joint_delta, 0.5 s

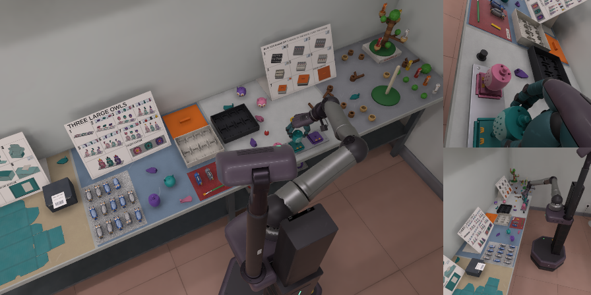R joints 81 76 59 65 -22 71 -100, 454 -367 100, 1 2 -100, 50 86 2, 44, tips 15 16 124, 24 75 125, 6 76 125, -10 43 56, -22 42 51. Torso joints 680. Base. Camera -399 366 1526, 54 -22 -81, -43 -90 -5

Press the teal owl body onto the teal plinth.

R497514492491495496488485t503529492i498485497m499485496r500500500l501500500
